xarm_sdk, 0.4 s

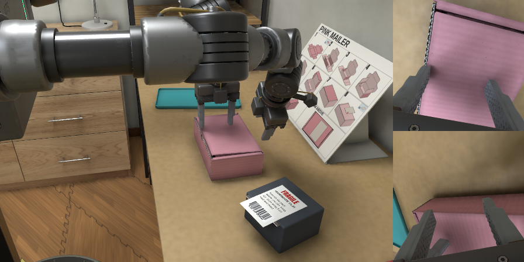R 668 -22 106, 6 49 -87, -7 -87 -49, 60. L 560 47 93, 1 0 -100, 100 -3 1, 70. Base. Camera 305 -772 585, 20 83 -52, 97 -24 0
right.set_servo_cartesian([668.2, -21.6, 106.0, -150.7, -1.2, -5.3])
right.set_gripper_position(466)
left.set_servo_cartesian([560.2, 47.1, 92.7, 179.6, 0.1, 88.4])
left.set_gripper_position(538)
base.move(0.0, 0.0, 0.0)

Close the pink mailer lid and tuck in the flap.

right.set_servo_cartesian([627.6, -100.0, 172.8, -138.6, -5.0, -20.6])
left.set_servo_cartesian([571.2, 46.2, 76.9, 180.0, 0.0, 87.9])
base.move(-0.1, 0.0, 0.0)
